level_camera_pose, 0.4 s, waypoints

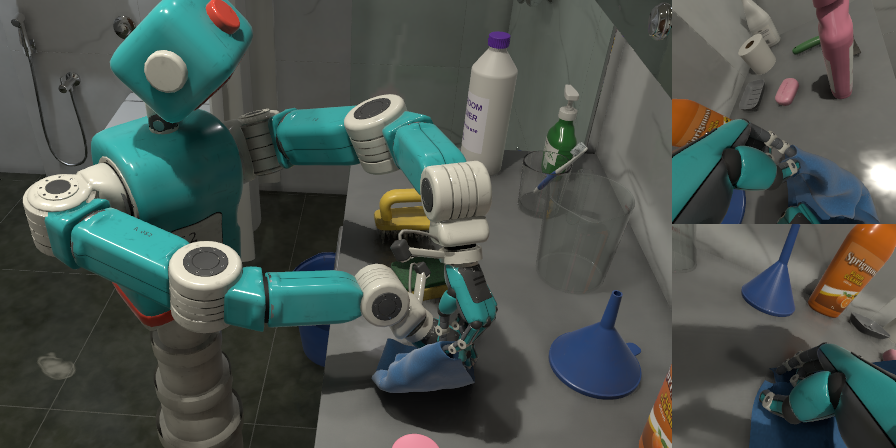R 163 645 610, 26 89 38, 83 -1 -55, 12, tips 10 16 82, 10 46 83, 4 29 48, -6 27 43, -14 26 39. L 120 512 503, -33 94 -3, -63 -20 75, 0, tips 8 -26 81, 11 -36 82, 4 -30 42, -6 -28 37, -14 -28 34. Camera 654, 0 58 82, 100 -1 0
R541661403526589538583499445012t500500500i500500500m500500500r500500500l500500500 L530628376467594497437480575000t500500500i500500500m500500500r500500500l500500500

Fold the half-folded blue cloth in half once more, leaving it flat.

R541662403526589538583500445000t501517495i502483495m500500498r500500498l500500498 L532625375t504487495i501510496
